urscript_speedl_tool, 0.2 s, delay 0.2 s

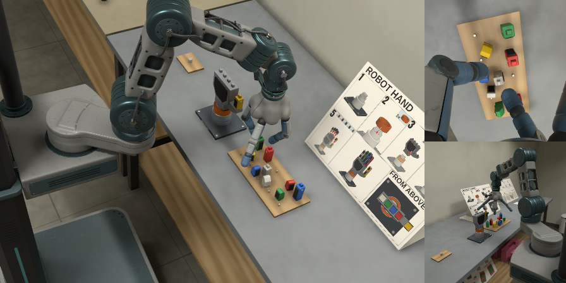R 234 1066 1021, 2 100 4, 89 0 -46, 30, tips 0 -25 157, 124 0 138, 0 24 157, -124 0 138. Base. Camera 2044, 6 73 68, 100 -9 0

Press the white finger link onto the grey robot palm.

speedl(in_tool([-0.019, 0.071, 0.085, 0.01, -0.06, 0.94]), a=5)
rq_move(206)
set_thumb([0.000, 0.000, 0.000])
set_index([0.000, 0.000, 0.000])
set_middle([0.000, 0.000, 0.000])
set_ring([0.000, 0.000, 0.000])
set_base([0.000, 0.000, 0.00])
